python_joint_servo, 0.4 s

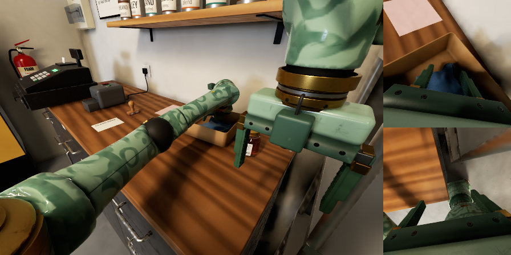R joints 141 -1 -91 84 -90 112 -131, 405 80 1089, 0 0 -100, 0 -100 0, 110. L joints 93 27 -54 46 57 -102 -88, 759 440 945, 39 51 -77, 78 -62 -1, 63. Torso joints 210. Camera 193 61 1269, 65 58 -49, 67 -75 0
right.servo_j([2.456, -0.024, -1.592, 1.466, -1.570, 1.954, -2.283])
right.gripper.move(0.110)
left.servo_j([1.629, 0.479, -0.950, 0.795, 1.002, -1.784, -1.537])
left.gripper.move(0.063)
torso.move(0.210)

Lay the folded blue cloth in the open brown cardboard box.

right.servo_j([2.452, -0.024, -1.593, 1.467, -1.571, 1.951, -2.282])
left.servo_j([1.588, 0.615, -0.881, 1.234, 1.248, -2.100, -1.406])
left.gripper.move(0.080)
torso.move(0.211)
